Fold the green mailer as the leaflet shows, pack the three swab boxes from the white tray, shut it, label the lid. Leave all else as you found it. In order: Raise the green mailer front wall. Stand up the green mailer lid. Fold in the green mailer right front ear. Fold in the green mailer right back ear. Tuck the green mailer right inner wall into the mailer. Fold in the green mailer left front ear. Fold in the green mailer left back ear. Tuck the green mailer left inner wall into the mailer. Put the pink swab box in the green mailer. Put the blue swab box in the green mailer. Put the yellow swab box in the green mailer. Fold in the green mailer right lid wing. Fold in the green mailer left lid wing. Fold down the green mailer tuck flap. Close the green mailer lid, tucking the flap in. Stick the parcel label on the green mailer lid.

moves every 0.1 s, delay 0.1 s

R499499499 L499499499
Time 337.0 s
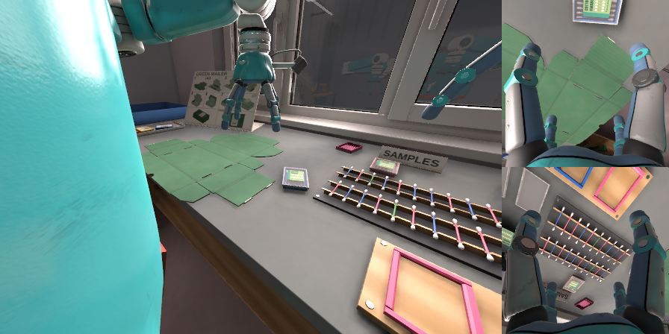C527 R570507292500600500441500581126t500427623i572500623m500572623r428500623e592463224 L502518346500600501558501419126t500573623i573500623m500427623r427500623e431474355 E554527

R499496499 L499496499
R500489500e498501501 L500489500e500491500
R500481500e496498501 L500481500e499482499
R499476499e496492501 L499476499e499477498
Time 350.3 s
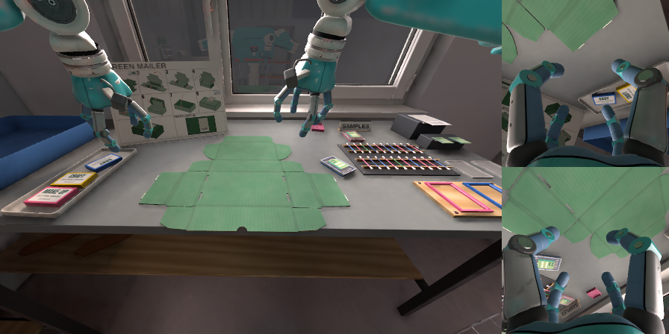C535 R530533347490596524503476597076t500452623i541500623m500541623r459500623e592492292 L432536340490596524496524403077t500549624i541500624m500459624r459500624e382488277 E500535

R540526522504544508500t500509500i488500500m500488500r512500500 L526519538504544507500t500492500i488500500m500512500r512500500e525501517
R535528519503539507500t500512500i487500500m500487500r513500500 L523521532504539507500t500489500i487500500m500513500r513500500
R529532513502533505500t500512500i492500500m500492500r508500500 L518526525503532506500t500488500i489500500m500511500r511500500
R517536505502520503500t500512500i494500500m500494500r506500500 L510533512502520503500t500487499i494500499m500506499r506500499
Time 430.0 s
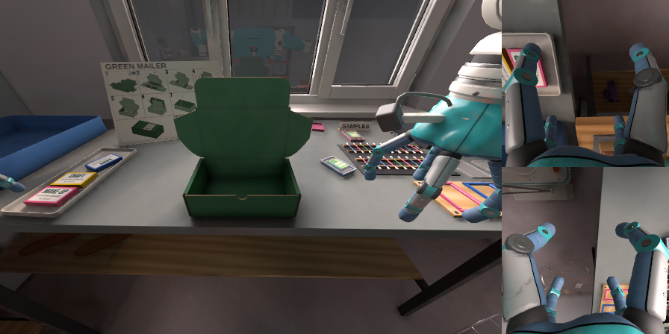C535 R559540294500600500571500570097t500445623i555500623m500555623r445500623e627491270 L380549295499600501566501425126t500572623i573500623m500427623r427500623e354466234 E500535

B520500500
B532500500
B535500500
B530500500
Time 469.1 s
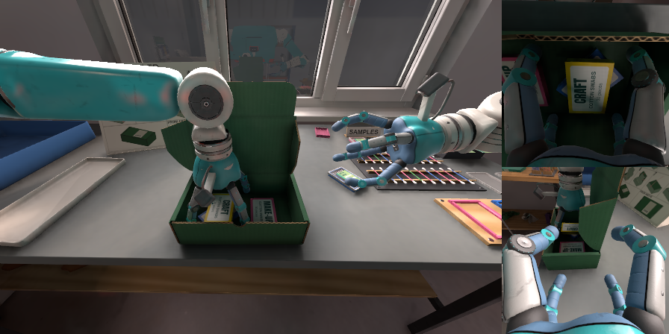C535 R544537313407536508529560574092t500447623i552500623m500552624r448500624e626520244 L486562311500600500430500429125t500569624i572500623m500431624r432500624e416500290 E500535

R505497470515478469500 L491466482t500497501i494500502m500505501r505500501
R498498470518473468500 L485473469t500489501i485500502m500516501r515500501
R494498471521470467500 L477479462499498499500t500511496i517500496m500482496r481500496
R492499473521471469500 L465482473498489495500i514500496
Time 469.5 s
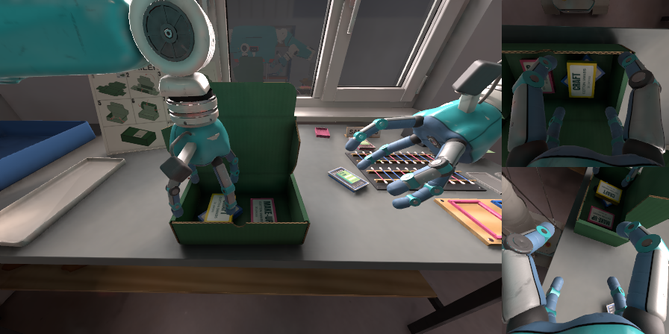C535 R548537299434575495523527593099t500444623i556500623m500556623r444500623e634504250 L482547302500600500429500429101t500560626i555500627m500446627r447500627e410495290 E500535

R488500476519472471500t500497500i503500500m500503500r497500500 L454482488497479492500
R471503487513472478500t500495500i504500500m500505500r496500500 L450483495496474490500
R453506499507472485500 L450483496496473489500
R446508504505472488500t500498500 L450483497496474489500
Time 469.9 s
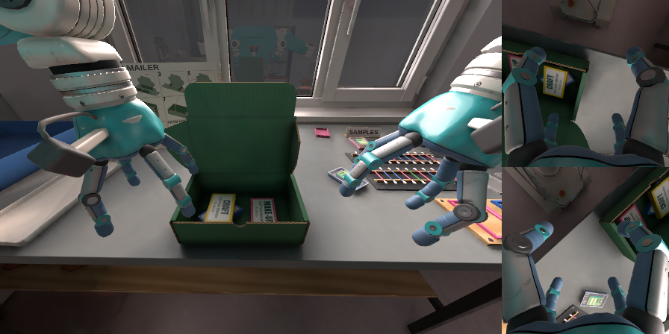C535 R542539290472596499484497599103t500441623i558500623m500558624r442500623e625500268 L464540295512599498451504413124t500569623i568500624m500432624r432500624e387493280 E500535

R445508503504473488500 L453484499495475488500t500494501i496500500m500503500r504500500e450478451
R446508502504473488500i501500500 L468492514487474482500t500485500i488500500m500511500r512500500
R450508505504475489500 L485501533480475474500t500487500
R460510516503482493500 L492505542477475470500i489500499m500510499r511500499
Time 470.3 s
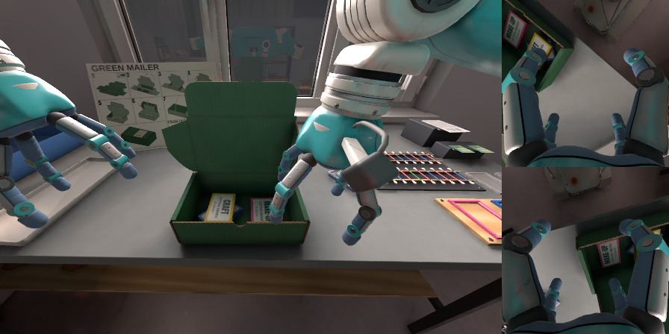C535 R519543292492600498444497583108t500439623i560500623m500561624r440500623e595501288 L446534296534594495490499401115t500563624i564500624m500435624r436500624e366486260 E500535

R471511527502490496500 L493506542476475470500t500496500i489500500m500510500r511500500
R482511533501495499500 L494506539477476471500t500497500i488500500m500511500r512500500
R488513534t500496500i504500500m500504500r495500500 L494507538477476470500t500496500i488500500m500512500r512500500
R493520526t500494500i506500500m500506500r493500500 L494507538477475470500t500494500i490500500m500511500r511500500
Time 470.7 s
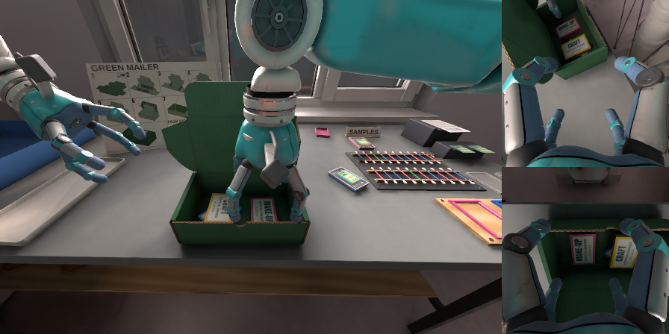C535 R505548302500600500429500571108t500439623i561500623m500561624r440500623e577498293 L443535314575565487517461409092t500554623i550500623m500448624r449500623e369497258 E500535

R497526515500501500500t500497500i504500500m500503500r496500500 L495507538477475471500t500492500i495500500m500504500r505500500
R500528507t500492501i509500500m500509500r491500500 L498506536478477472500t500492500i496500500m500505500r504500500
R500525504t500493500 L502506533480479475500t500492500
R500520502t500494500 L511504527485484482500t500498500i491500499m500510499r509500499e526524505
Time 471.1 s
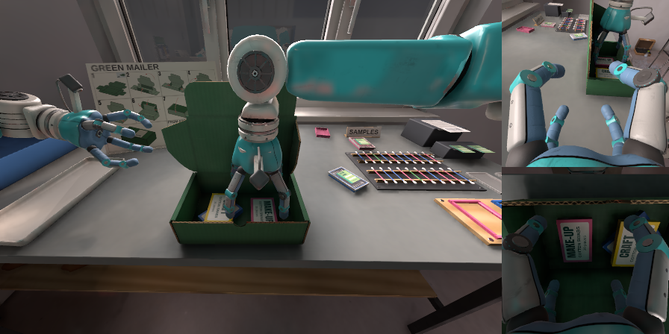C535 R503559310500600500430501571120t500433623i567500623m500567624r433500623e573501292 L442537332598522503519424437075t500546623i542500623m500457623r458500623e379512259 E500535

R500515499 L521502521491490489500t500488498i477500494m500524494r523500494e525518506
R501513499 L530500515496495495500t500495499i495500499m500505499r505500499
R500513499 L532498512t500499500i507500501m500494501r493500501
R500514499 L521498506r487500503
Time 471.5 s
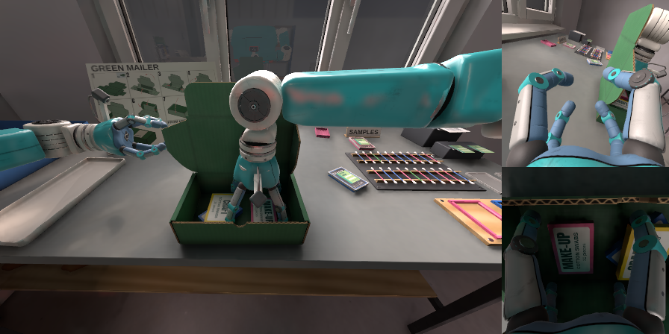C535 R503567311500600500430500571126t500427623i573500623m500573623r427500623e572505290 L450539342598504517511412454050t500536622i527500620m500473621r473500620e389520263 E500535

R500513499 L507499501
R500508499
Rm500499500r501500500
hold
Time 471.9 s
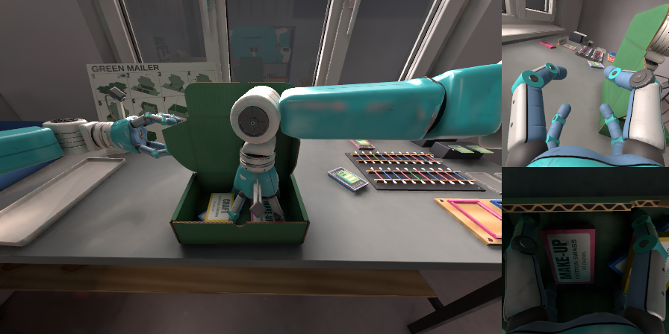C535 R503571311500600500430500571126t500426623i573500623m500573623r426500623e571507289 L456538344598504518512412453065t500539623i539500623m500461623r461500623e392521265 E500535

Rr502500500 L500499500
Rt500502501m500499500 L500499498
Ri499500501 L501498490501501500500
Rr502500501 L502497482502501500500
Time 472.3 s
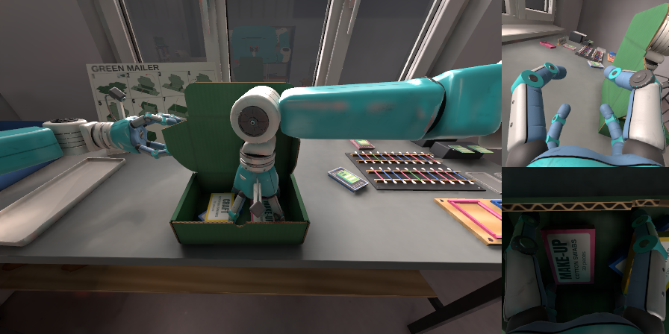C535 R503571311500600500430500571126t500426623i573500623m500573623r426500622e571507289 L456538344598504517512412453065t500539623i540500623m500461623r461500623e392521264 E500535

Rt500503501 L502497478502500500500
L503498478503500500500
Ri498500500r503500501 L507497480506501501500
Rm500498501r503500502 L511497481509501501500
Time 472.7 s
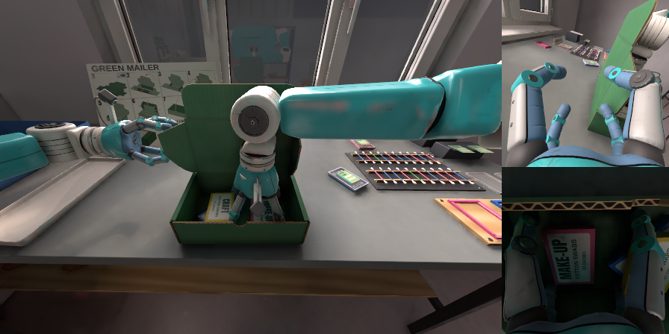C535 R503571311500600500430500571126t500426623i574500623m500573623r426500622e571507289 L457538335598504517512414450065t500539623i540500623m500461623r461500623e387523256 E500535

L515497483512501501500
Rt500504502i498500501r504500502 L519497485513500502500r498500500
L522497490510500502500
L523499494506500501500r496500500
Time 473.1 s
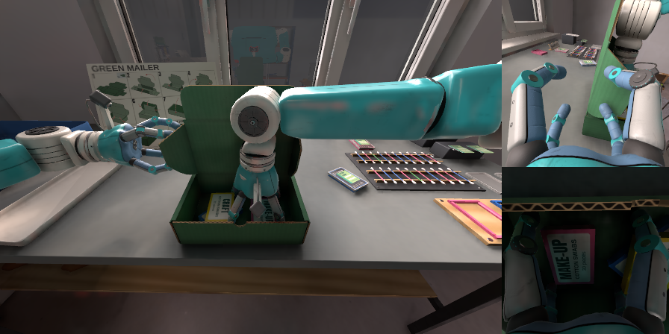C535 R503571311500600500430500571126t500426623i573500622m500573623r426500623e571507289 L462537328598504517514424436065t500539623i540500623m500461623r463500623e386526250 E500535

L524500500e508503506
Ri497500501 L523500504t500498500i497500500m500503500r503500500
Rt500504501m500497501 L516499504t500494499i490500498m500510498r511500498
Rr504500501 L508499502500500500500t500485496i478500494m500523493r523500494
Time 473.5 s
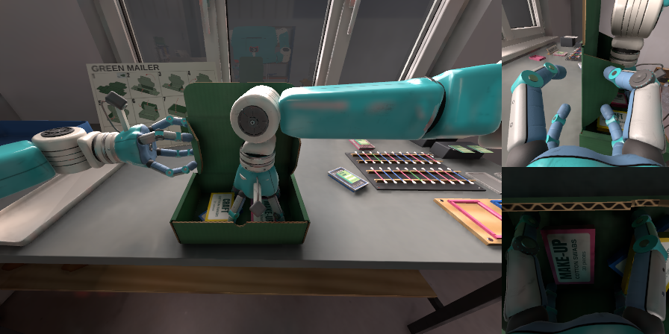C535 R503571311500600500430500571126t500426623i573500623m500573623r427500623e571507289 L471537327599503517514428432064t500539623i539500623m500461623r460500623e389528252 E500535

Rr505500502 L504499501t500474491i465500485m500535484r536500485
Rt500505502i497500502 L504498501t500473488i464500481m500535481r538500481
L504499501t500484493i477500489m500522489r525500488
Rm500497502 L503498501t500511508i517500510m500483510r484500509
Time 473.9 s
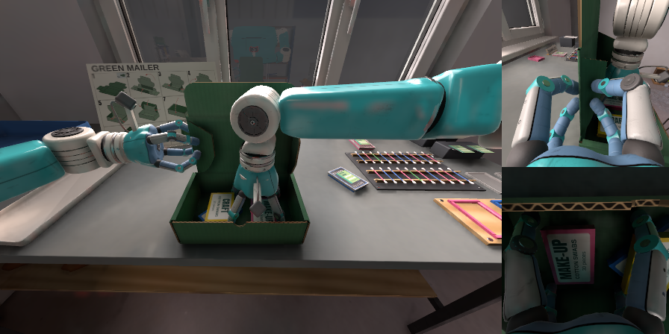C535 R503571311500600500430500571126t500427623i573500623m500573623r426500623e571507289 L474537328599504517514428432013t500514615i511500613m500488614r487500615e391528253 E500535

L503499501t500511508i510500508m500490508r493500507
L505499502t500504504i500500503m500500503r501500503
Ri496500501r505500502 L503501502t500492496i486500493m500514493r515500493
L502501502t500495498i492500496m500509496r509500496
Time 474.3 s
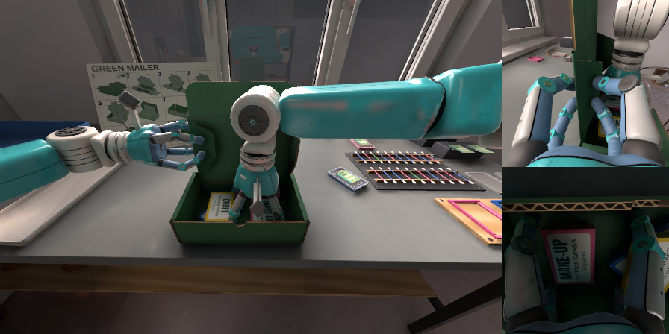C535 R503571311500600500430500571126t500427623i573500623m500573623r427500623e571507289 L475537328599503517514428432027t500521621i518500621m500481621r480500621e391528254 E500535

Rt500505502r506500502 L502501502t500496499i492500497m500507497r510500496
L501500502t500497500i493500498m500506498r509500497
L502500502t500496499i492500497m500508497r510500496
L502500501t500496498i491500495m500509496r511500495
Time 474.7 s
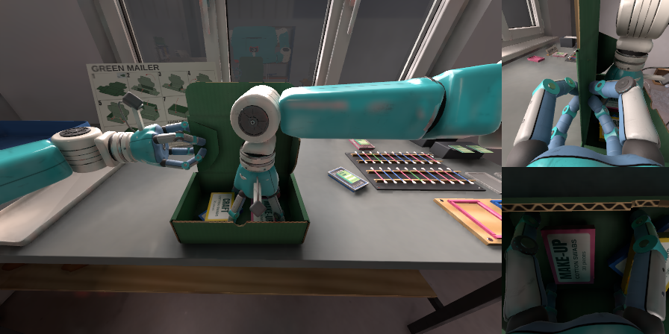C535 R503571311500600500430500571126t500427623i573500623m500573623r427500623e571507289 L476538329599503517514428432012t500514619i512500618m500488618r486500619e392529254 E500535

Rm500496501 Lt500496498i489500494m500510495r512500494
Li488500494m500511494r513500493
Lt500497498i487500493m500512493r515500492
Lt500497499i490500495m500509495r512500495
Ri496500502 Lt500499499i497500498m500503498r504500498
Rt500506502 Lt500501500i501500500m500499500r499500500
L501500500t500502500i502500500m500498500r498500500
L500499499t500504500i503500500m500497500r496500500
L499499499t500504500i504500500m500496500r495500500
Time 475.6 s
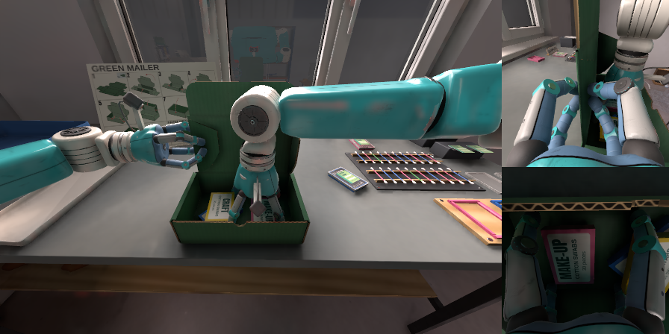C535 R503571311500600500430500571126t500427623i573500623m500573623r427500623e571507289 L476538329599504517514428432011t500512618i512500619m500488619r486500619e392528254 E500535

L498498499t500517504i517500503m500483503r484500503
Rr506500503 L497498499t500528504i529500503m500472503r474500503
L497498499t500523504i523500503m500478503r471500503
L498499499t500512502i514500502m500487502r475500501
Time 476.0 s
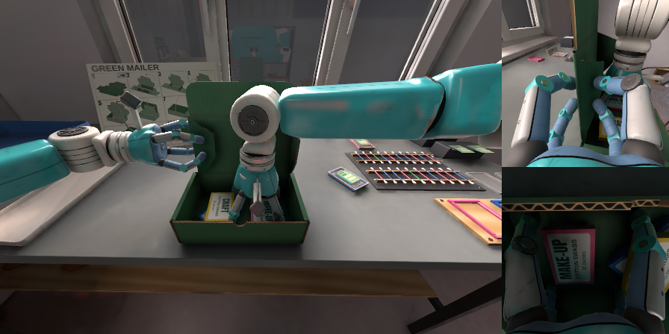C535 R503571311500600500430500571126t500427623i573500623m500573623r427500623e571507289 L475537328599503517514428432040t500528621i526500621m500474621r472500621e392528254 E500535

L498499499t500502501i504500501m500495501r483500500
Rr507500502 L497498499r499500501
L496498499r509500500
Rm500496502 L496499499r511500500
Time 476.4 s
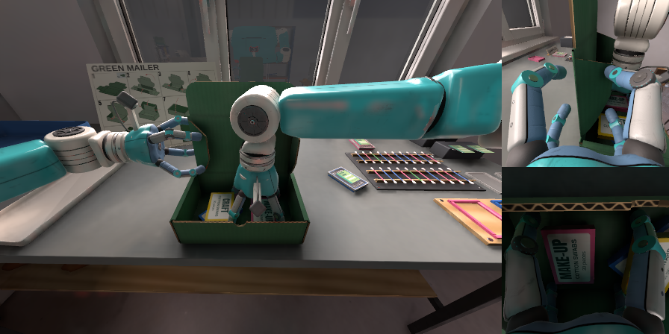C535 R503571311500600500430500571126t500427623i573500623m500573623r427500623e571507289 L474537328598504517514428432065t500540623i539500623m500461623r449500623e391528253 E500535

L496499500r508500500
Ri495500501 L496499500
L495499499
L491499497
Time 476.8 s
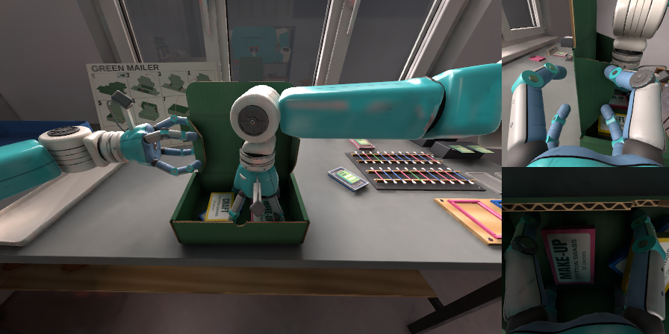C535 R503571311500600500430500571126t500427623i573500623m500573623r427500623e571507289 L472537328599503517514428432066t500540623i539500623m500461623r459500623e390528252 E500535

L486499497
Ri496500502 L483500499
L481499500
L477499500
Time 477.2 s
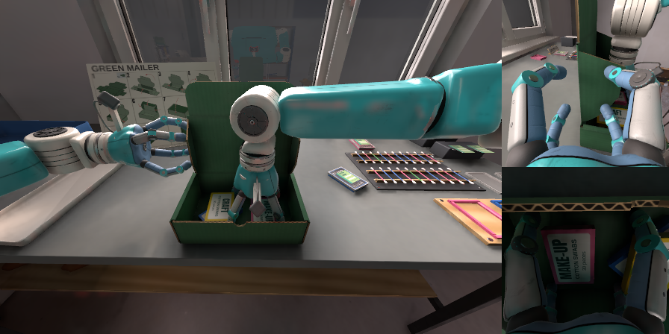C535 R503571311500600500430500571126t500427623i573500623m500573623r427500623e571507289 L466537327598504517514428432065t500540623i539500623m500461623r460500623e387527250 E500535

L473499499
Ri495500502 L482499499
Rt500506502m500495501
hold
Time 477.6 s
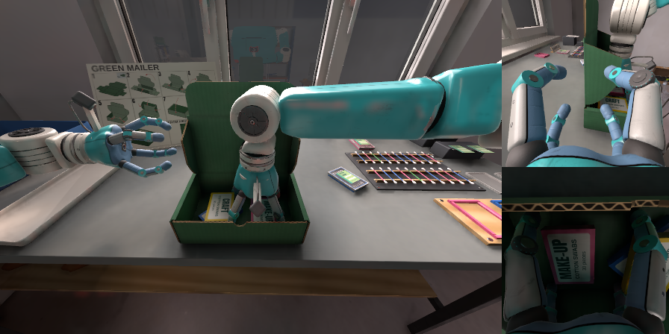C535 R503571311500600500430500571126t500427623i573500623m500573623r427500623e571507289 L457537326598504517514428432065t500540623i539500623m500461623r460500623e384526248 E500535

hold
hold
L487506486499503514500
Rm500496502 L475512473498506527500e459463492
L474516468498507532500
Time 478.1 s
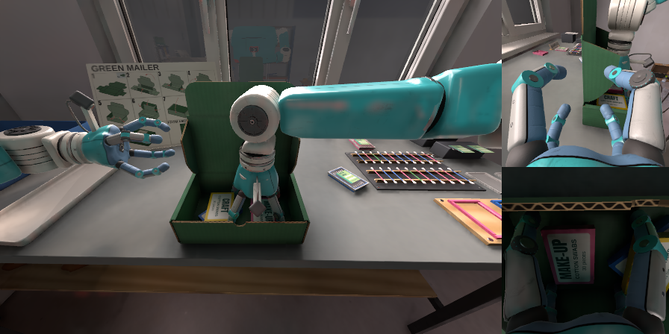C535 R503571311500600500430500571126t500427623i573500623m500573623r427500623e571507289 L455538324598512515519429432065t500540623i539500623m500461623r460500623e380523247 E500535

L483518469498508533500
Rm500495502 L498522473498509532500
L512523479498508529500
L522519493499505519500
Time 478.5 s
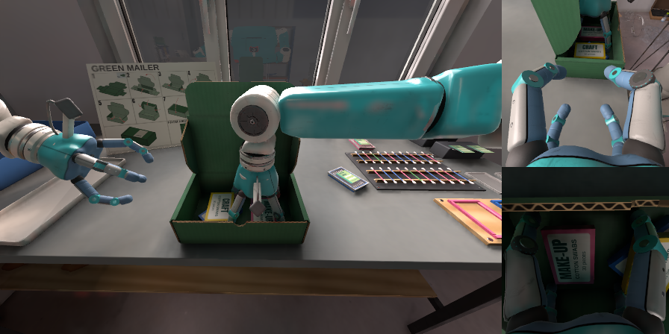C535 R503571311500600500430500571126t500427623i573500623m500573623r427500623e571507289 L448548310582558504544443431065t500540623i539500623m500461623r460500623e367505247 E500535

Ri495500503 L524513504500502509500
L516507505
hold
Rm500495503
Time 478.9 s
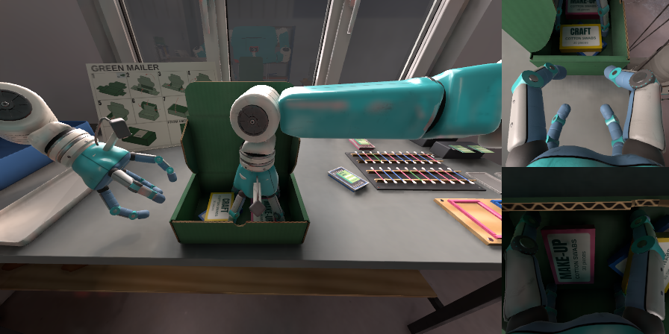C535 R503571311500600500430500571126t500427623i573500624m500573623r427500623e571507289 L456555309569572500551451429065t500540623i539500623m500461623r460500623e371505256 E500535

Ri495500502
L501499500
Ri495500501m500495502r507500503 L510503500
L517508500
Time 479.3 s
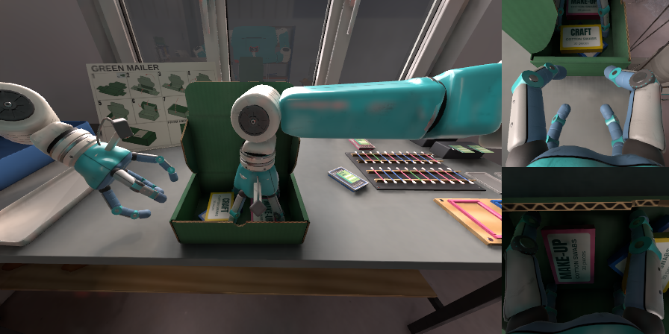C535 R503571311500600500430500571126t500427623i573500624m500573624r427500623e572507289 L457556310569572500551451429065t500540623i539500623m500461623r460500623e371505256 E500535

L514512500
R501503499t500507501i494500500m500494500r507500501 L507513500
R500491499t500513504i482500505m500482504r519500505 L502510499
R500477500t500525505i463500505m500463505r537500505 Li501500501
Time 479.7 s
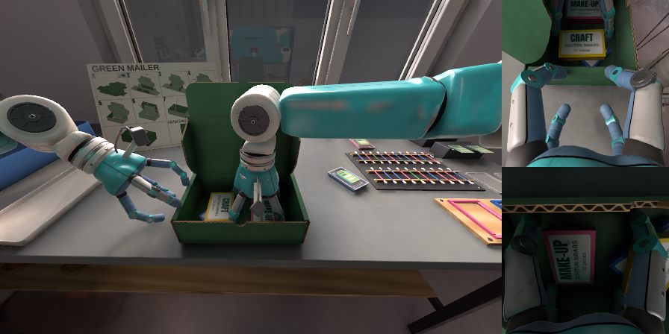C535 R503571311500600500430500571126t500431624i570500624m500570624r430500624e572507289 L462559310571571501550451429066t500541623i539500622m500461623r460500623e375508258 E500535

R501464500t500529502i456500500m500456500r544500500
R501459497t500515501i476500500m500476500r524500500
R504462490t500480495i527500495m500527495r473500495e510483507 Li502500502
R509467481r462500496e515486505
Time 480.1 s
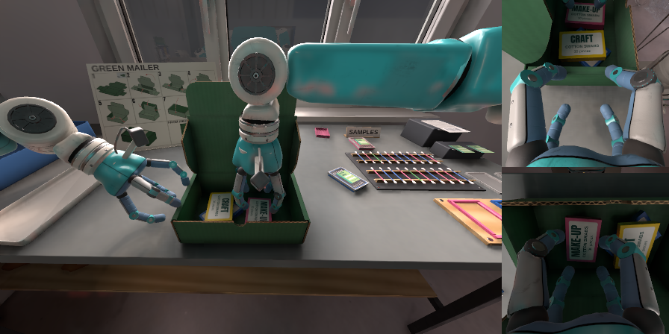C535 R504556310500600500430500571062t500456628i532500627m500532627r468500627e574502292 L462559310571570501549451429066t500541623i539500622m500461623r460500623e375509257 E500535

R513476475 Lt500498500
R509489483
Li502500502
L501508498498501503500t500497501i502500503
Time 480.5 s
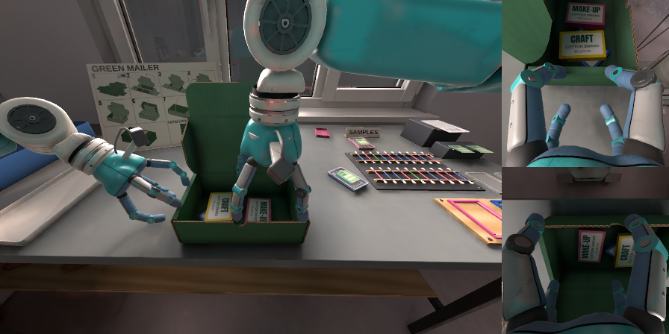C535 R507548302500600500430500571123t500431623i568500624m500568624r432500624e579498293 L462559310571570501550451429066t500541623i539500622m500461623r460500623e375509257 E500535

Li503500503
hold
L500499500500500500500
hold
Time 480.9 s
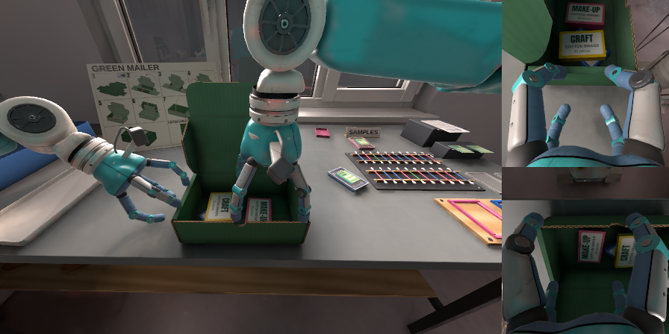C535 R507548302500600500430500571125t500431623i569500623m500569624r431500623e579498293 L461559310571570501549450429066t500540624i539500623m500461623r460500623e375509257 E500535

L502500501
Lt500499499
Lt500501499i499500499
R501498497 L500500499
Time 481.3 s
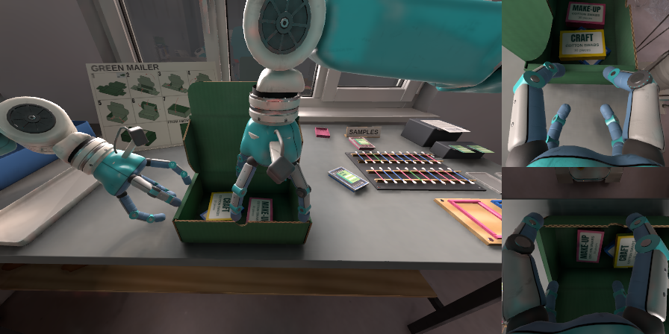C535 R507548302500600500430500571125t500430623i569500623m500569624r431500623e579498293 L462559310572570501549450429064t500538623i542500625m500461623r460500623e375509257 E500535

R507495487 L501504498499501502500
R511488479501501501500t500506501i496500500m500497500r504500500 L501507497498501504500t500501500i498500499
R507469484502511503500t500514501i488500500m500489500r512500500 L501507497i497500499
R501451495504521504500t500513500e506472509
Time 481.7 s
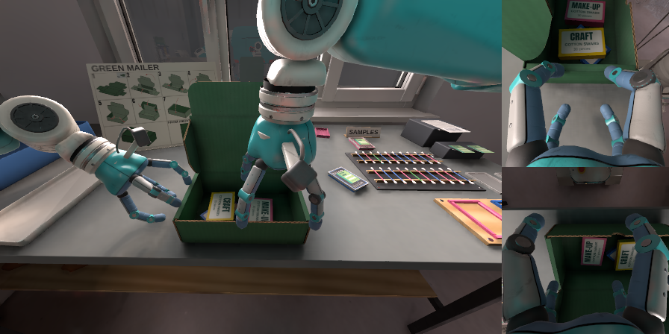C535 R510544297499600501432498573120t500433623i566500623m500567624r433500623e582498292 L462559310570571500550451429066t500540623i543500623m500461623r460500623e375509258 E500535

R498444500505525505500i489500499m500490499r511500499e503457513 Li495500500
R498444500505525505500t500504499i489500499m500490499r511500499e502456511 Lt500500501
R497446501504525505500t500503500i488500500m500489500r512500500e499455509 Li494500500
R495448506503524505500t500504500i487500500m500488500r513500500e496454506
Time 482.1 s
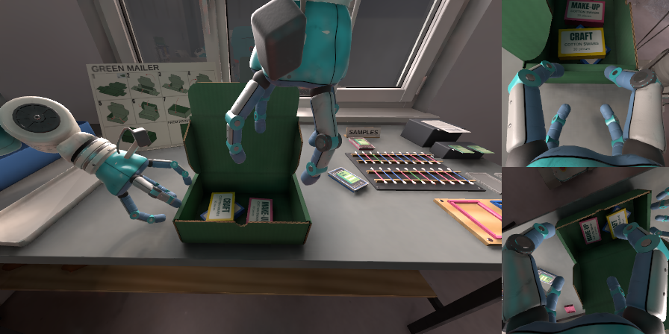C535 R510520296493599510463488592094t500445623i552500623m500553623r448500623e584483297 L462559310570571500550450429066t500540623i543500623m500461623r460500623e375509258 E500535

R492454518502520503500t500506500i494500500m500488500r511500500e492464504 Li493500500
R489461529502516502500t500508500i495500500m500495500r505500500e488466503 Li492500500
R486469537501513501500t500509500i496500500m500495500r504500500e485467501 Le501503501
R485475543499511500500t500509500r502500500e481475501 Li491500500e502499500
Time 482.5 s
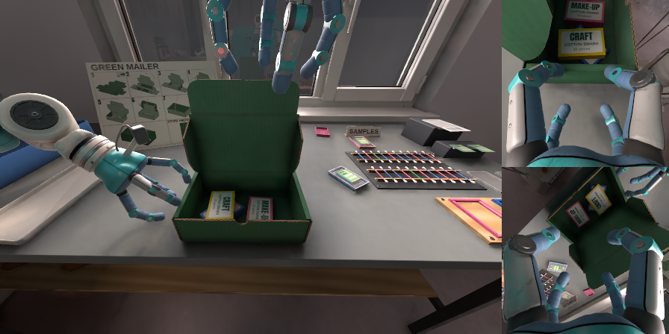C535 R505500306493598516492484598076t500453623i543500623m500543623r459500623e581464299 L462558310571571499549450429066t500540623i543500623m500461623r460500623e375508258 E500535

R486488545497507498500t500502500i492500499m500491499r508500499 L501507497
R487505544495504497500t500512497i477500494m500477494r522500494 Li490500500
R488513545494502497500t500504499i495500499m500495499r505500499
R490516541494500497500t500501500i506500501m500506501r494500501 Li489500500
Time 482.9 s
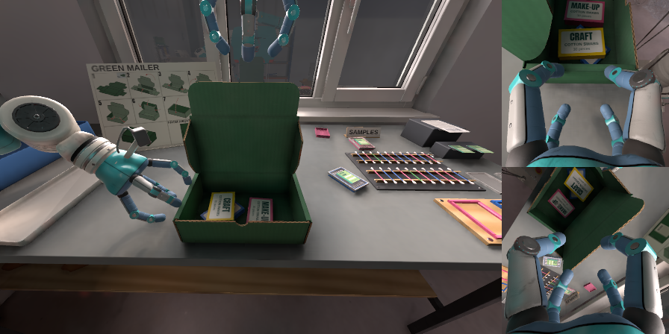C535 R499499325497599510501490599053t500462622i529500621m500529621r471500621e571459299 L462559310571571499549450429066t500540623i543500623m500461623r460500623e375509258 E500535

R494510525496500498500 Li488500500
R498503508499500499500i508500502
Rr496500501 Li487500499
hold
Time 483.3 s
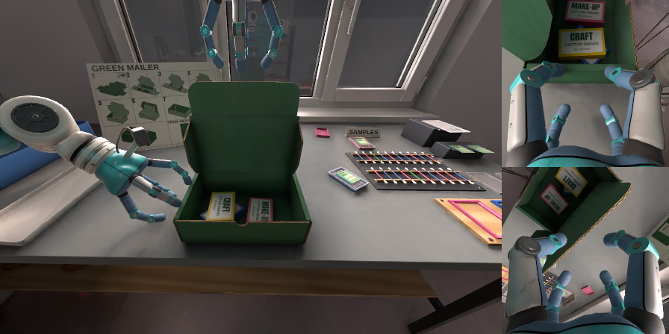C535 R497502334500600505501495600064t500461623i539500623m500539623r462500623e561460299 L462559310571571500550451428066t500540623i542500624m500461623r460500623e375509258 E500535

hold
Li486500498
R501499500
Li485500498
R501499499 Lt500499500
Li484500498
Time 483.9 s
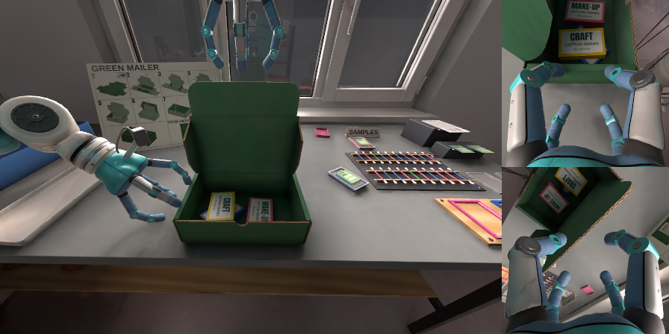C535 R497502334500600505501495600065t500461623i540500623m500539623r460500623e561460299 L462559310571571500549451428066t500540623i542500623m500461623r460500623e375509258 E500535

hold
hold
R501511499t500504500i495500500m500495500r505500500 Li483500497
R503522498501500500500 L503508496
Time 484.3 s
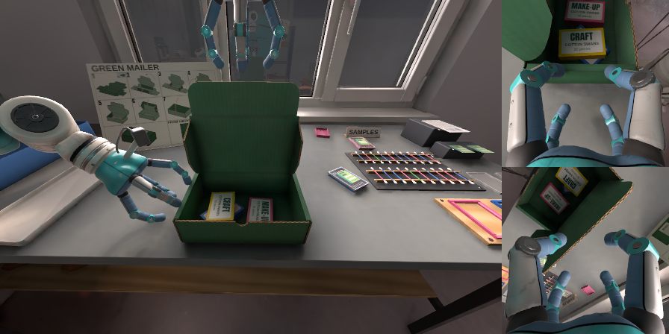C535 R497503334500600505501495600065t500461623i539500623m500539623r460500623e561460299 L462559310571571500549451428066t500540623i542500623m500461623r460500623e375509258 E500535

R503523497t500504500i495500500m500495500r505500500 Li482500497
R502519496t500508500i492500500m500492500r509500500
R501511497t500511500i488500500m500488500r512500500 Li482500497
Rt500511500i488500500m500488500r513500500 Lt500498501
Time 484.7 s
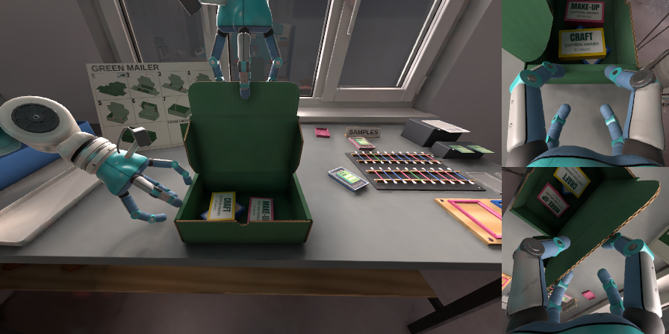C535 R498513332500600506501494600051t500468623i532500623m500532623r468500623e564466299 L462559310571571500549451428066t500540623i541500623m500461623r460500623e375509258 E500535

Rt500511500i487500500m500488500r513500500 Li481500497
Rt500511501i487500500m500488500r513500500
Rt500511501i487500500m500488500r512500500
Rt500506500i493500499m500494500r507500499 Lt500498500
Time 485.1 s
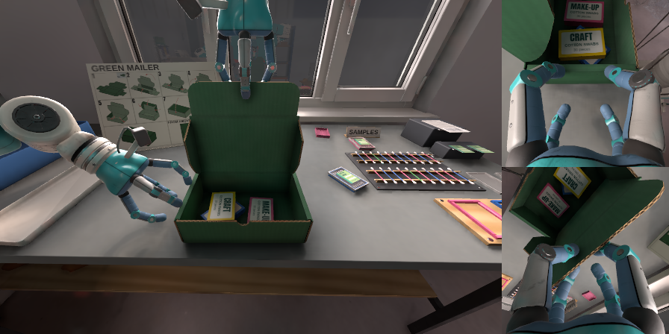C535 R498513332500600506501494600023t500481624i518500624m500518624r482500624e564467299 L462559310571571500549451428066t500540624i541500623m500461623r460500623e375509258 E500535

Rt500500499i495500499m500494499r505500499 Li480500497
Rt500509495i490500494m500490494r512500493
Rt500517491i480500488m500481488r521500487
R500499499502500500500t500522487i475500482m500476482r526500481 Li479500497
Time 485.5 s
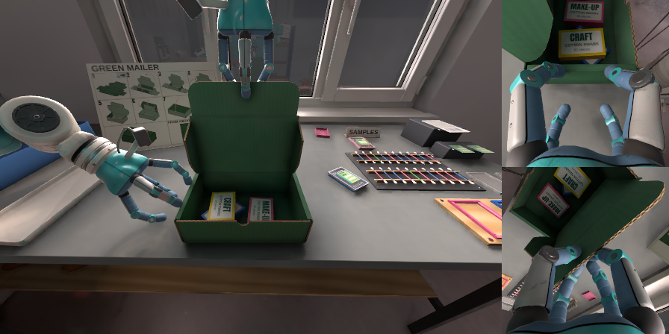C535 R498513332500600506501494600011t500484623i508500621m500509621r491500621e564467299 L462559310571571500549451428066t500540624i541500623m500461623r460500623e375509258 E500535

R500499495513500500500i480500485m500481486r521500485
R500499491525501499500e519492500 L501508496
R500501488530501499500i482500487
R499503489531501500500
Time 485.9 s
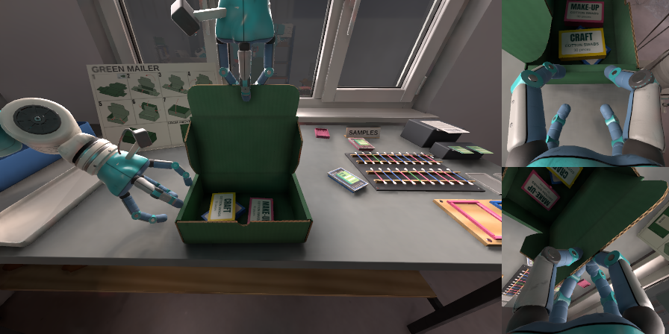C535 R498514330501595530501470595007t500486623i504500619m500507619r494500619e568466300 L462560311571571501550451428065t500540624i540500623m500461623r460500623e375509258 E500535

R499506491531501500500 Lt500498499i480500496
R499508493531501499500 Li479500496
R499511493531501499500
R499512494531501500500e482509500
